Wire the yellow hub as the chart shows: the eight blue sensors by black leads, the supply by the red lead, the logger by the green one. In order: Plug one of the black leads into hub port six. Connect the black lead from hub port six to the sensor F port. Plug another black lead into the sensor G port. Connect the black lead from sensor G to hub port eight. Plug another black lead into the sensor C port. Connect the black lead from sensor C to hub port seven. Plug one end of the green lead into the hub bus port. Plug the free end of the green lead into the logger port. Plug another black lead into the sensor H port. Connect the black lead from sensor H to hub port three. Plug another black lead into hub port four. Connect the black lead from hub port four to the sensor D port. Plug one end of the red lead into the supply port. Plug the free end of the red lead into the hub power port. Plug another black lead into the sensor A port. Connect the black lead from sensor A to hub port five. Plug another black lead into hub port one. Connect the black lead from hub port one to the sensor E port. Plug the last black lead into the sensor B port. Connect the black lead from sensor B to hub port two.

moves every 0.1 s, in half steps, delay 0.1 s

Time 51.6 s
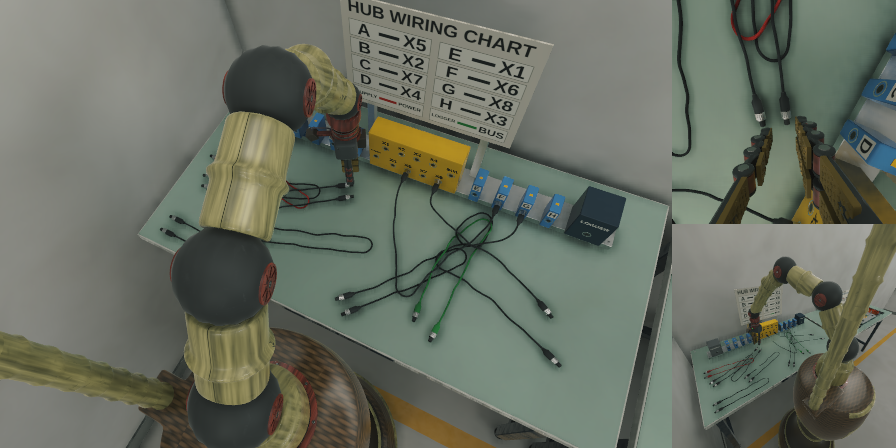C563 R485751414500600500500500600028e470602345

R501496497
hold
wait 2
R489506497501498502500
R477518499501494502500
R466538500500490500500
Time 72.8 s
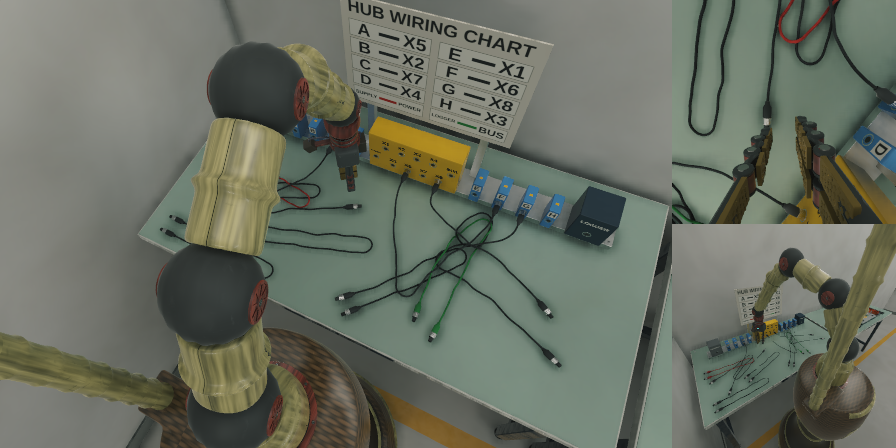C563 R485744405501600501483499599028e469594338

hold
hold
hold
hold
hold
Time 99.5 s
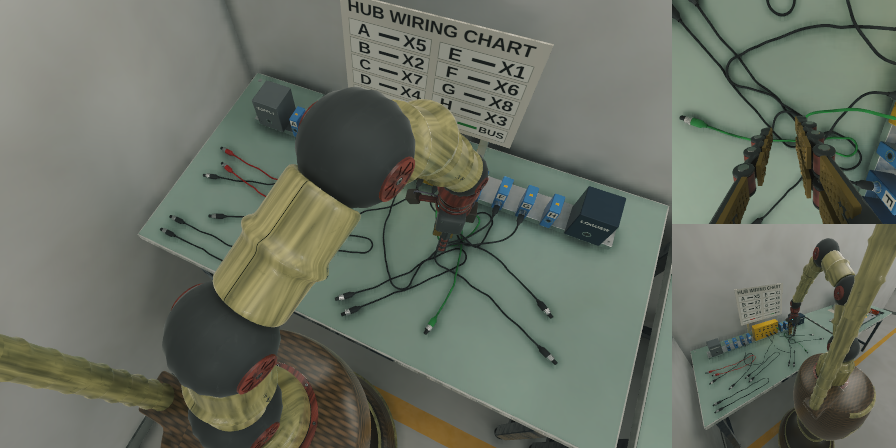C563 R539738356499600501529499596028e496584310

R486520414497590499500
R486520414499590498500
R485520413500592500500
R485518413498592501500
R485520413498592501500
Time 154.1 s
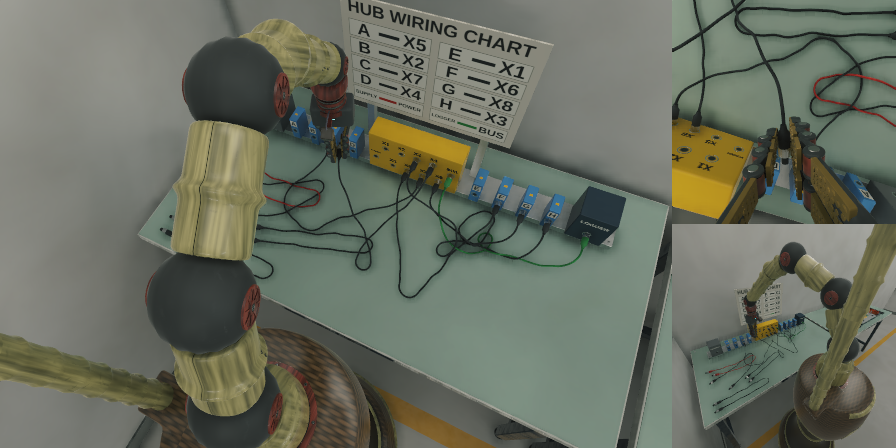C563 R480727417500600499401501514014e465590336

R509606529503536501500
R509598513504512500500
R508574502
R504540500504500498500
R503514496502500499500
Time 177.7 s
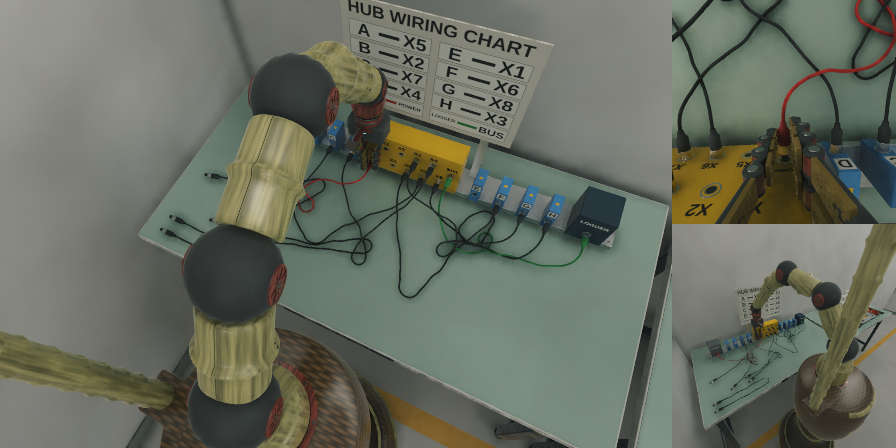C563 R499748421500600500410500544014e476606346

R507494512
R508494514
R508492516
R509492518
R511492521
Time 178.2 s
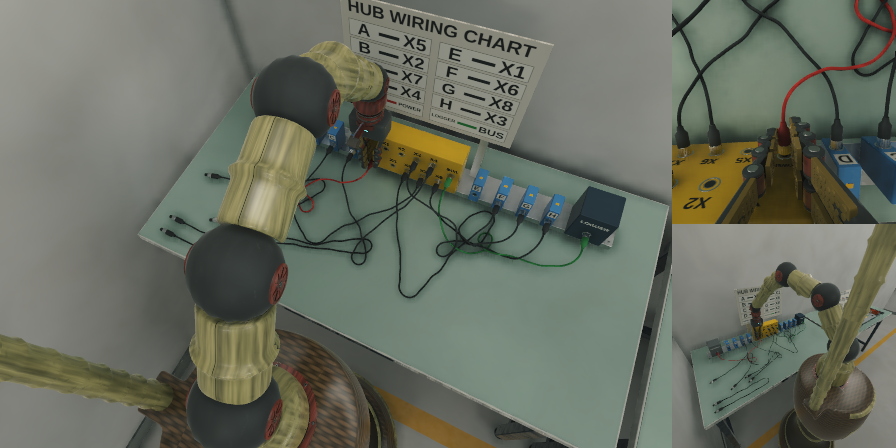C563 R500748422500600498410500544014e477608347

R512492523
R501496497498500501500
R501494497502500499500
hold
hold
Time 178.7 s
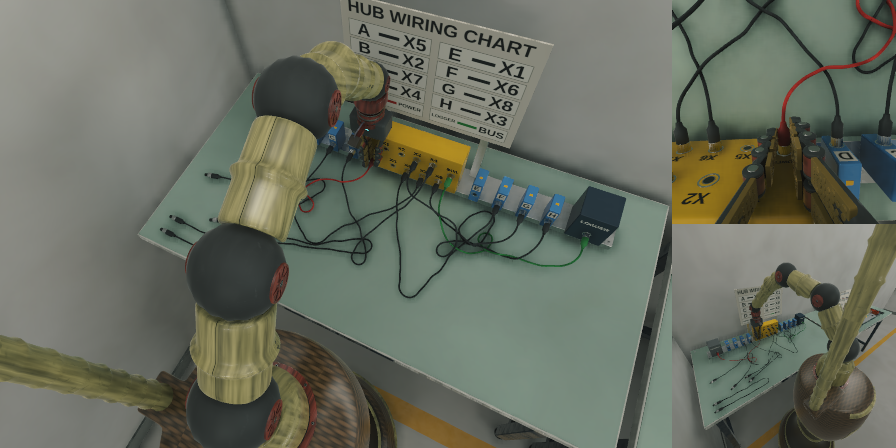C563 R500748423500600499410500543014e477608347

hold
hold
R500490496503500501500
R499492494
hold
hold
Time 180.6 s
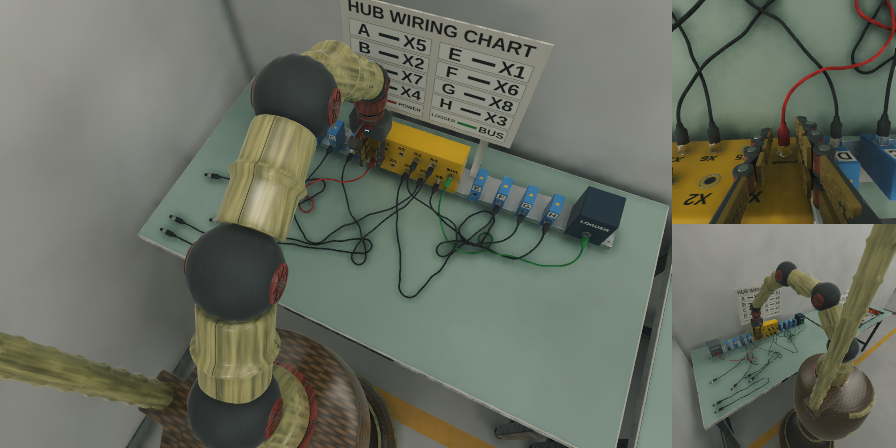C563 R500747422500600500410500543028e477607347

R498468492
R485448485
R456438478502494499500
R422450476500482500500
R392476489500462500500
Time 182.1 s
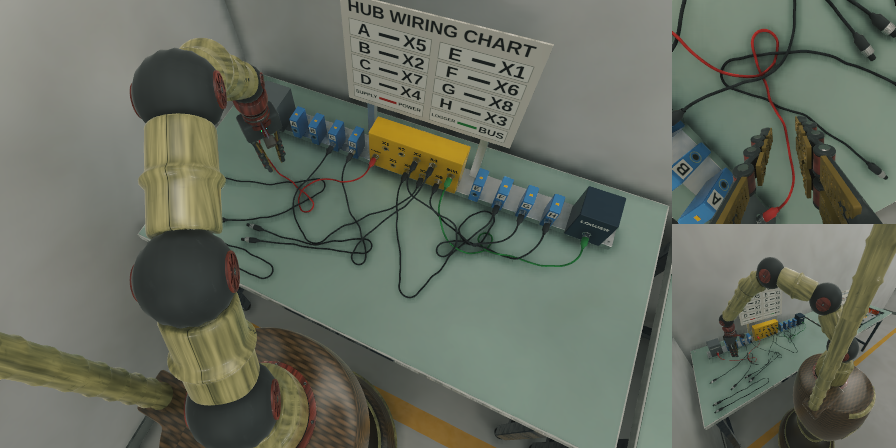C563 R434743423501600500413501451028e440602346

R370514508501438502500
R370514508501440502500
R372514507501440502500
R375512508501442502500
R390510507501448502500
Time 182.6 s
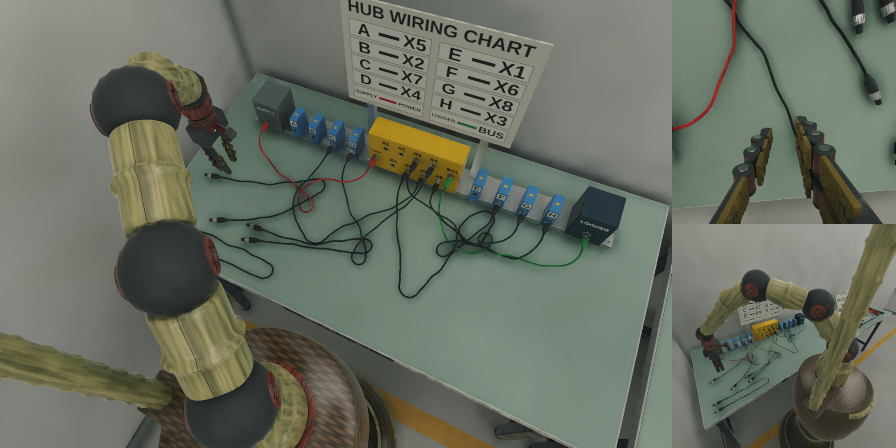C563 R400748426501600500451500413028e422610349

R417506506501462502500
R449504502501478502500
R479500500
hold
hold
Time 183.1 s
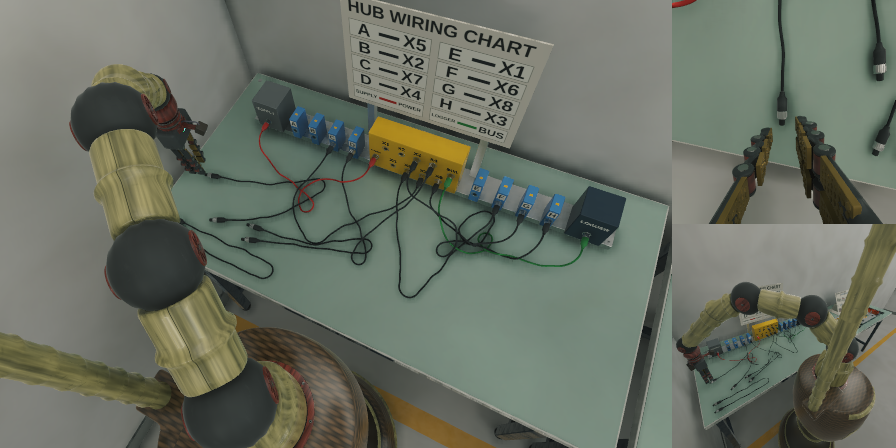C563 R378751428501600500484500401028e412617350

hold
hold
hold
hold
R501496497
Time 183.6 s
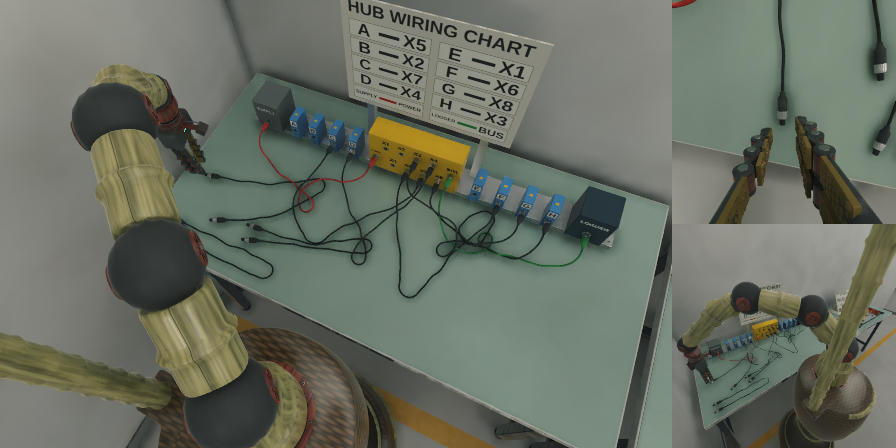C563 R378751428501600500484500401028e412617350

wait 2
R513504495500502500500
R527516495501504502500
R538536491501508502500
R538548491501508502500
R528548492500506500500
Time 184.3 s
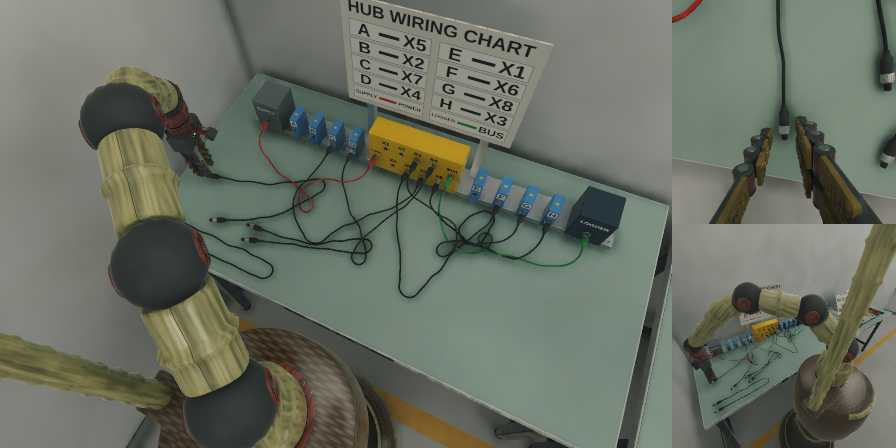C563 R384757427500600500480500402028e414618351

R512538496500502500500
R501518497
hold
R501494497
hold
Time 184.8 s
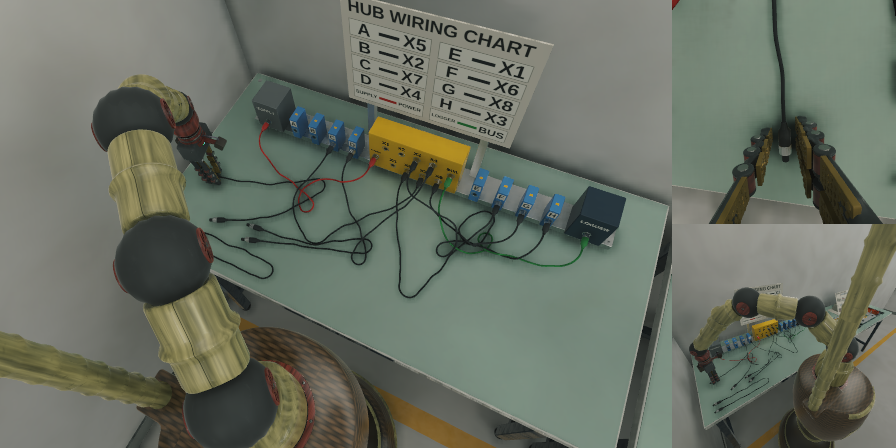C563 R386764427500600500478500402028e415623353

hold
hold
R501496497500500500479
hold
R501496497
hold
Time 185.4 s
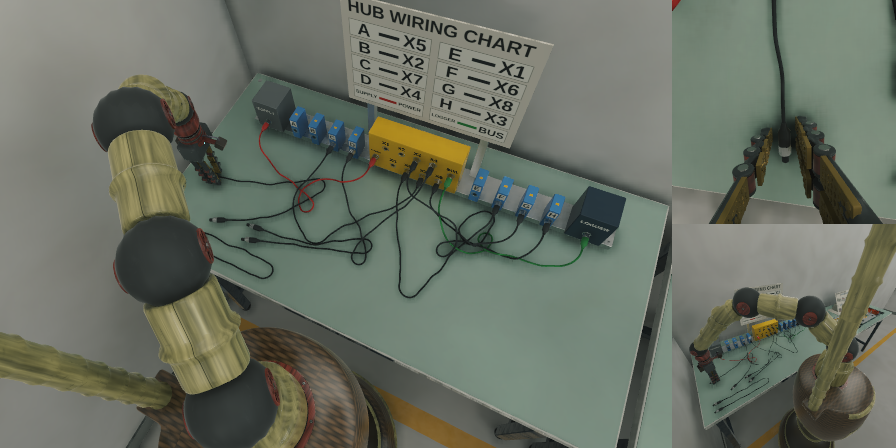C563 R386764427500600500478500402027e415623353

hold
hold
hold
hold
R501484497
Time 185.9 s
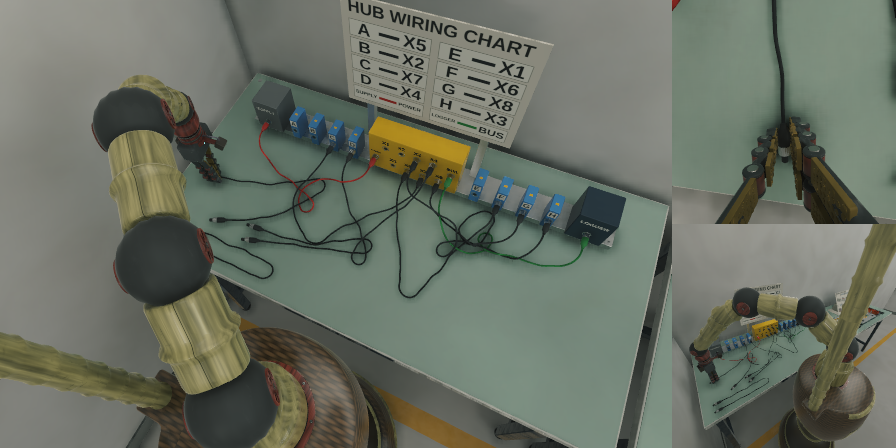C563 R386764427500600500478500402014e415623353

R501464497
R514438501500518500500
R536420508500546500500
R562424514500572500500
R581442520500586500500
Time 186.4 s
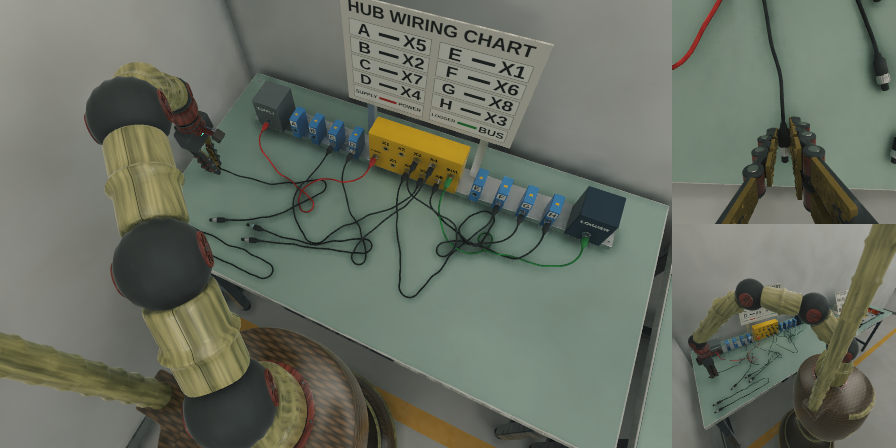C563 R389754428500600501464501407014e418615351

R593460525497592499500
R596470526497592499500
R597472525499592498500
R596472523501592497500
R597470525502592499500
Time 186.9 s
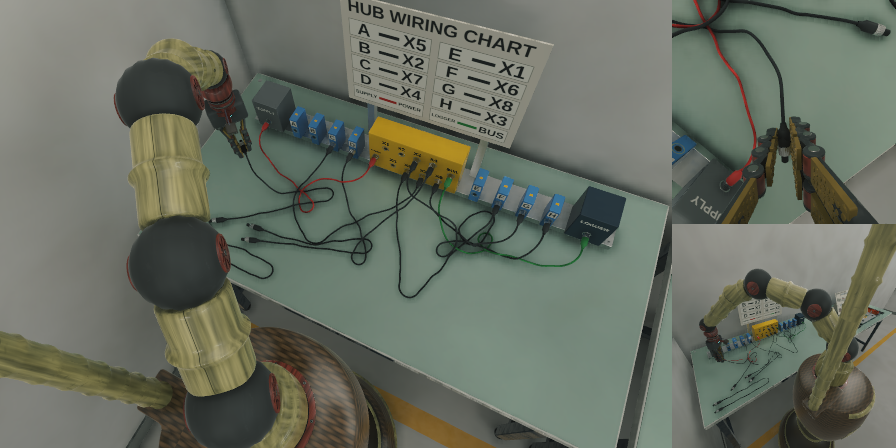C563 R412744434500600500408499461014e431610352

R598476527500592500500
R593498530500584500500
R582534535499570498500
R560558531501546497500
R532558522502520499500
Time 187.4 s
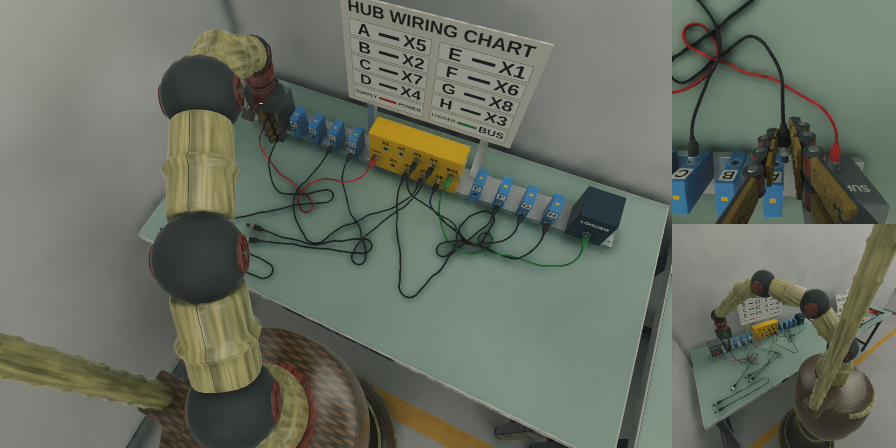C563 R437745444500600499408500539014e443613356

R510538510
hold
hold
R500494496
R501498497500500500500
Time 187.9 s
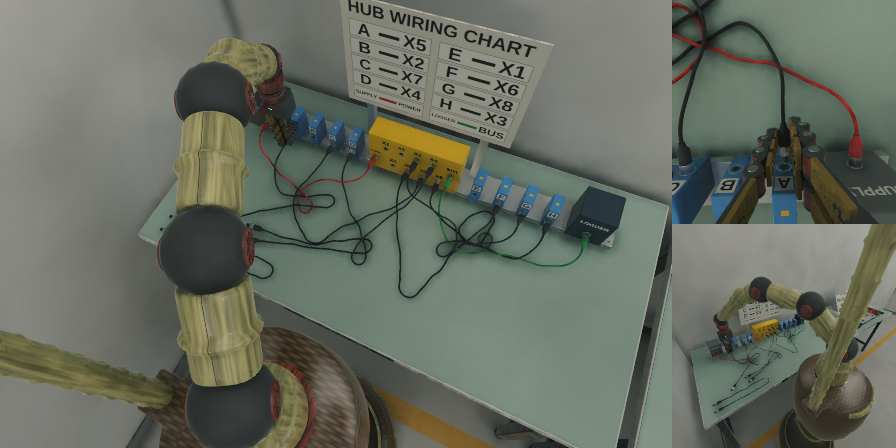C563 R440752446500600500410500543014e445619360

hold
hold
hold
hold
R503496496
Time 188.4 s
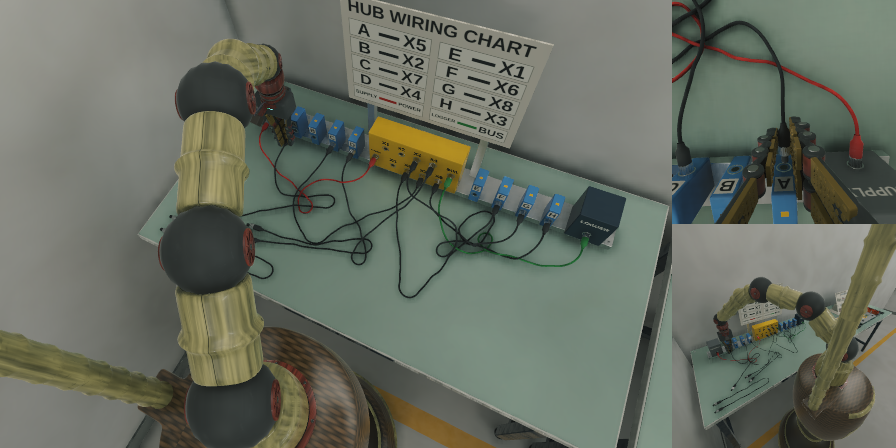C563 R440752446500600500410500543014e445620360

R505496502
R507496505
R507496505
R505496504
R505496504
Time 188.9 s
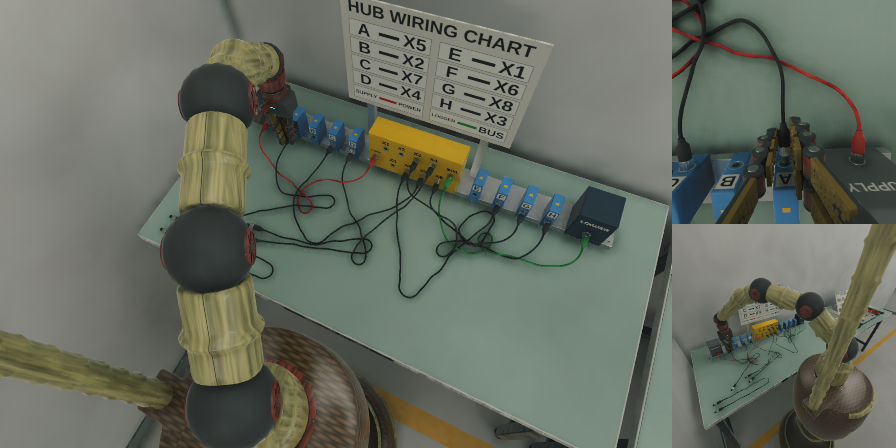C563 R441752448500600500410500543014e446621360

R505494504
R505496504
R506496506
R507494510
R507492512
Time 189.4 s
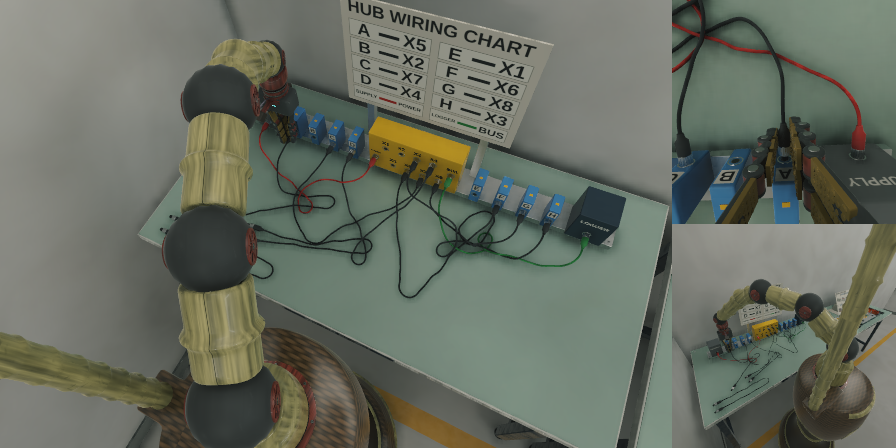C563 R442752449500600500410500543014e446622361

R508492514
R508490516
R510490519
R512490523
R510490519
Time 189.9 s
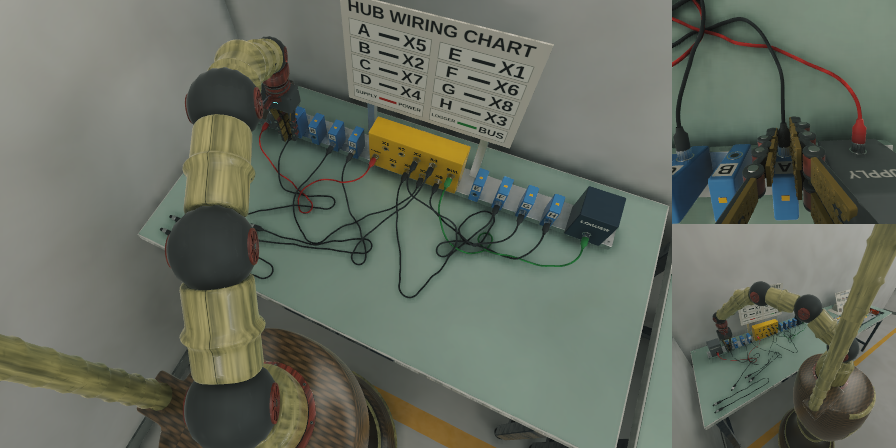C563 R442752451500600498410500543014e447625363

R501494497504500500500
hold
R501494497502500499500
hold
hold
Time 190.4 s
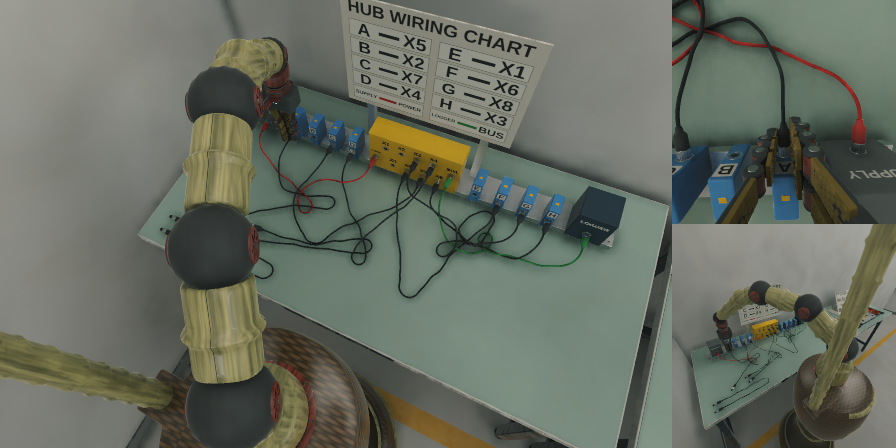C563 R442752451500600499410500543014e447624362

hold
R502490495504500500500
R501490493
R499490494502500499500
R499490494
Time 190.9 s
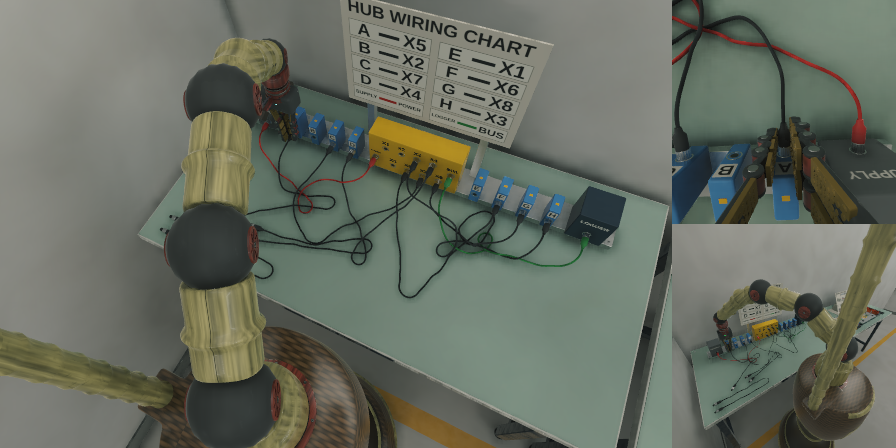C563 R442752451500600500410499543014e447623362

hold
hold
R500494496
hold
hold
hold
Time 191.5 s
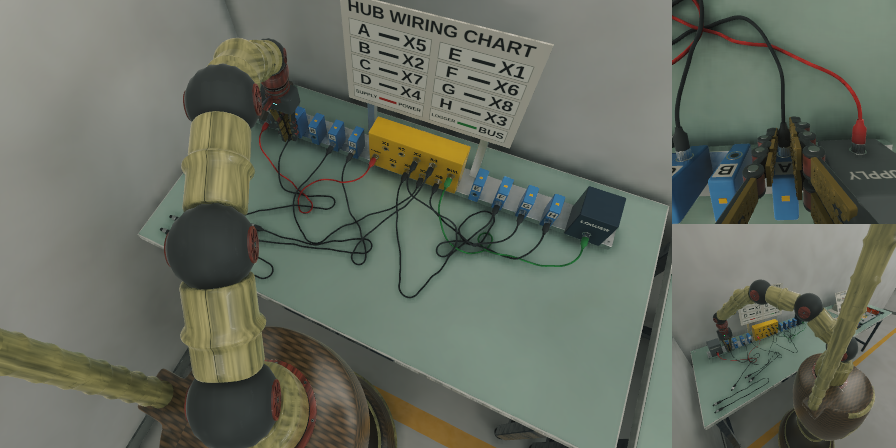C563 R442752451500600500410500543014e446623362

R500494496500500500514
hold
hold
hold
hold
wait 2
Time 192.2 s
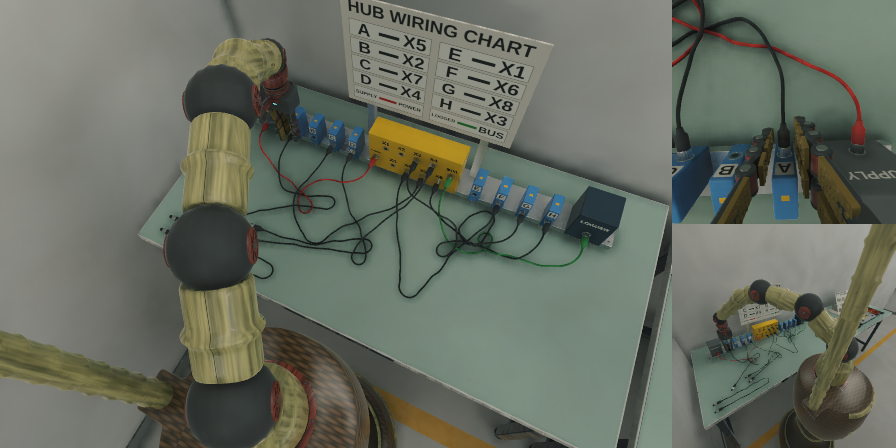C563 R442752450500600500410500543028e446623362

hold
R502488495
R500468491
R489448479500492500500
R470436457500474500500
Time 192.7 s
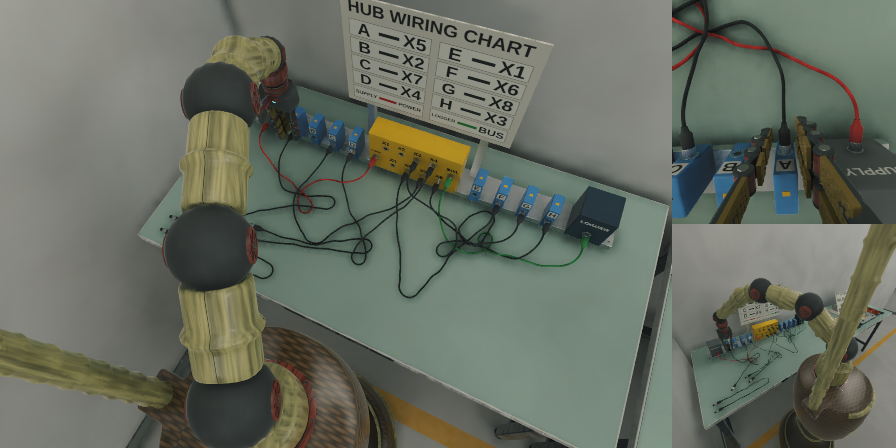C563 R442749450500600500410500543028e446621361

R451448433500452500500
R437474420500430500500
R428500416498416501500
R424514418497410499500
R424514418498410501500
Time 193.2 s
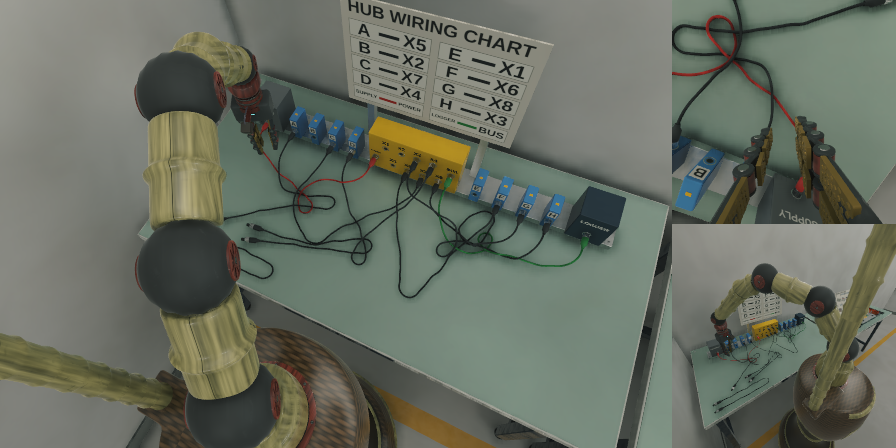C563 R427742432500600500401500489028e440606351

R426514417498410501500
R428512416500412500500
R425512415500412500500
R425512415498410501500
R426514417498410501500
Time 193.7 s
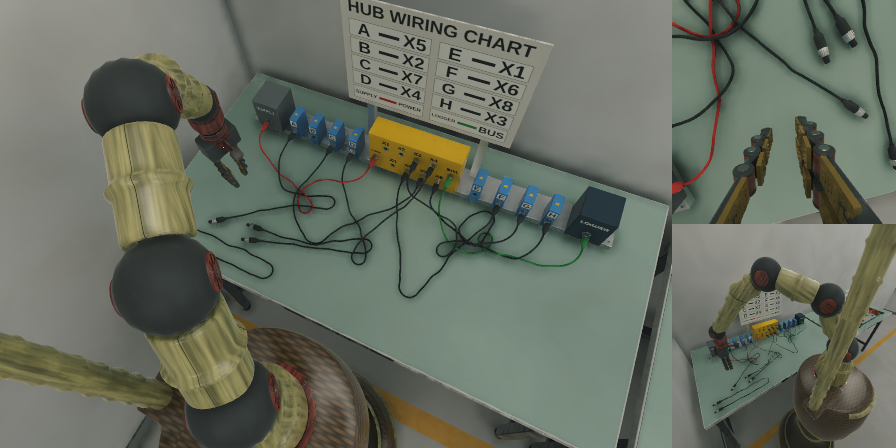C563 R408746411501600501439501421028e429600342

R427514419498412501500
R428512421498414501500
R436510427498424501500
R452508444499444503500
R469504464499464503500
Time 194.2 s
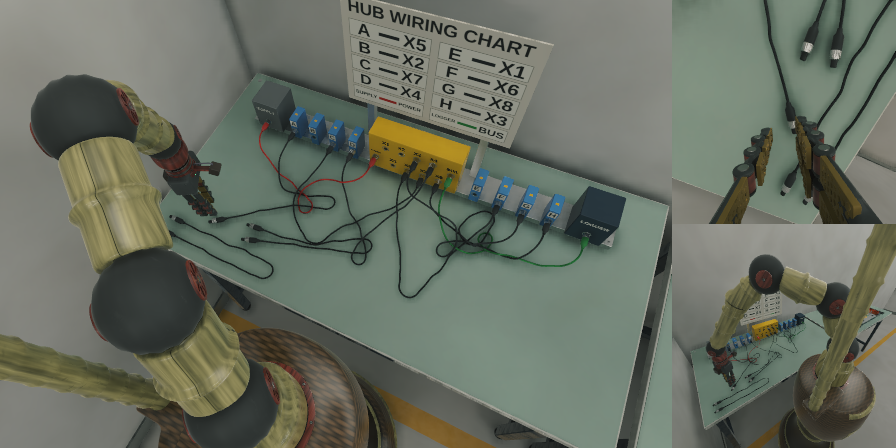C563 R391750393501600500503500400028e418597333

R486498482
R496496493500496500500
hold
hold
R509502500
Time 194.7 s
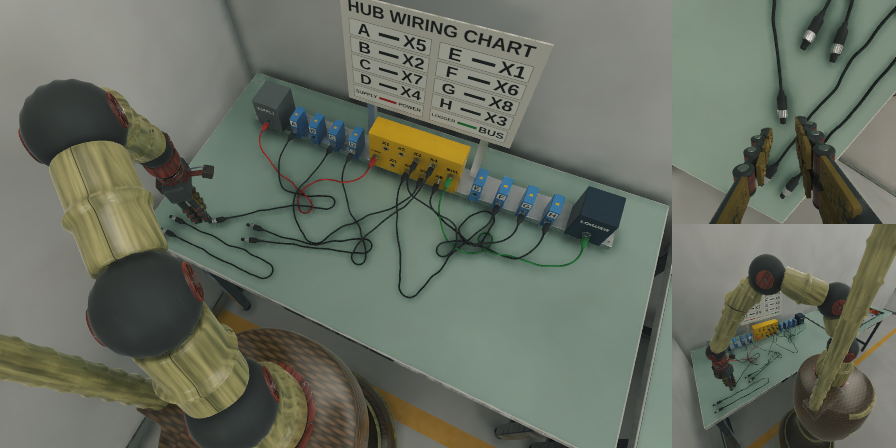C563 R386751389500600500519500402028e415597331

R517510502
R530520505
R535528506
R532538505
R522542502501498502500
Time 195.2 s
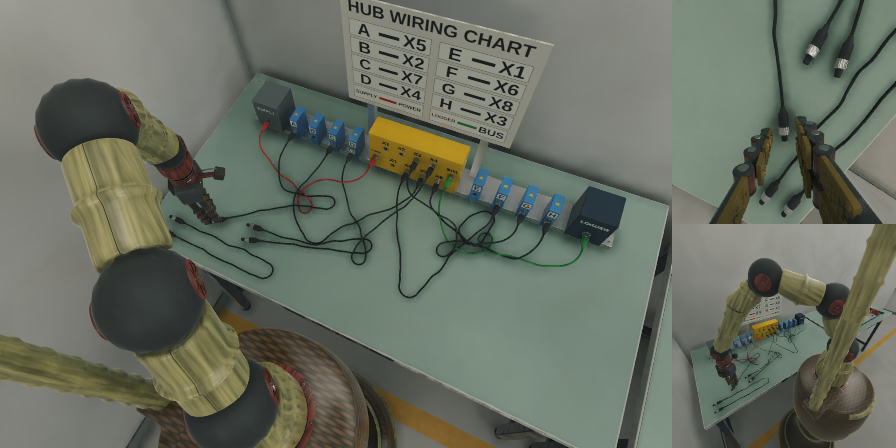C563 R392756390500600500519500402028e417599334

R511536499
R505524497500500500500
R503510496
hold
hold
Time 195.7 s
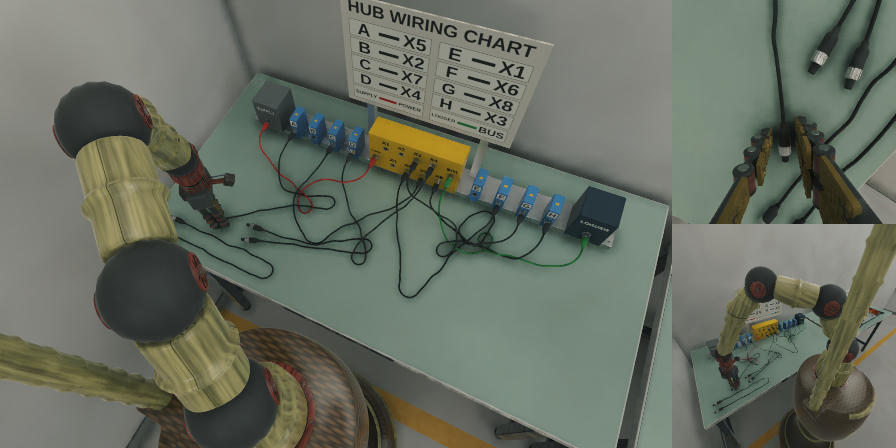C563 R394764391500600500520500402028e418605338

R501496497500500500480
hold
hold
hold
hold
hold
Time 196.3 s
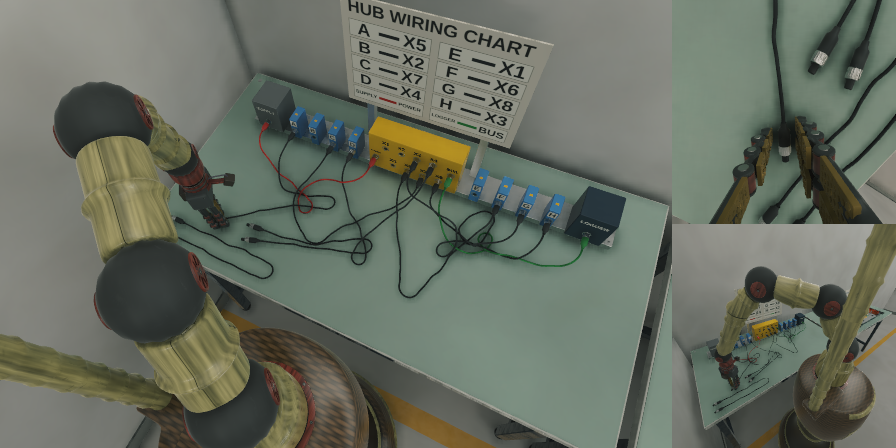C563 R394764391500600499520500402026e418605338

hold
hold
hold
hold
R501494497
